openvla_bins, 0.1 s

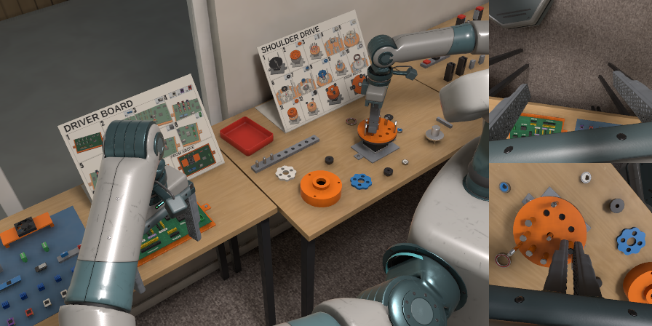R 391 -109 1489, 8 74 67, -36 65 -67, 8. L -137 168 865, 8 75 66, -63 55 -54, 128. Base. Camera 1046, -8 -74 -66

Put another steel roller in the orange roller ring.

128 129 129 128 128 128 0 128 128 128 128 128 128 255 128 128 128
